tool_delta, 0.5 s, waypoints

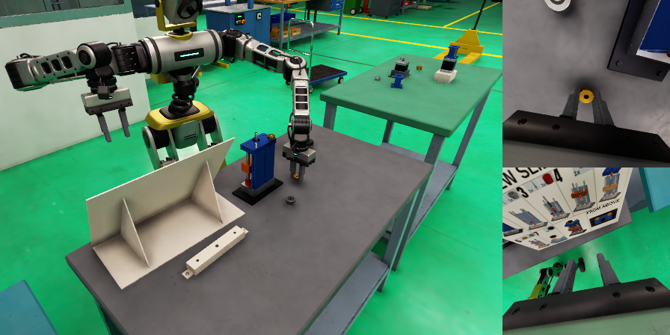R -367 410 792, 8 99 -11, -81 0 -59, 40. L 169 683 986, 0 100 0, -74 0 67, 24. Base. Camera 703, 0 55 84, 100 0 0

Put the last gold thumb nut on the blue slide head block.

R500500500 L522480374499500509477
